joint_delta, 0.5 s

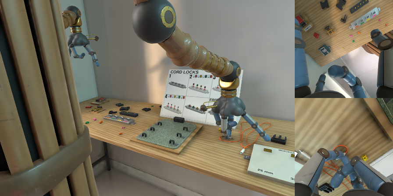R joints 33 3 -3 67 1 -67 -15, 479 -470 17, 6 -2 -100, 96 -28 6, 0, tips 0 -14 176, -26 0 113, -1 4 177, -146 0 157. L joints 8 9 4 106 -1 -115 78, 577 341 344, 0 0 -100, 0 -100 0, 195, tips 0 110 179, 144 0 159, 0 -110 179, 26 0 114. Torso joints 725. Base. Camera -325 -431 419, 89 36 -27, 36 -93 -8

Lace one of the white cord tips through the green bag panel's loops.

R500502501499500500509500t500502502i500500500m501504500r501500500 Lt500500500i502500499r500500500 B500500500
